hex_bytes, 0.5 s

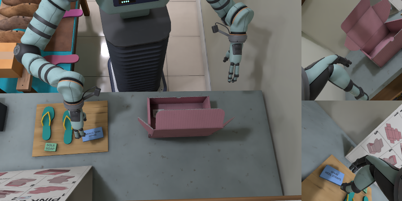R -222 884 210, 0 100 1, -4 1 -100, 43, tips 13 12 104, 18 67 105, 3 67 105. L 334 820 427, 2 98 -21, -6 21 98, 81, tips 13 11 103, 18 -89 104, 4 -90 105. Base. Camera 981, 3 94 34, 100 -4 0

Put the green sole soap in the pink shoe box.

2DBAE28E98007FA8B777A8008008008008008008008008008047FF7FF800800800000800800800800800800800800800800800800
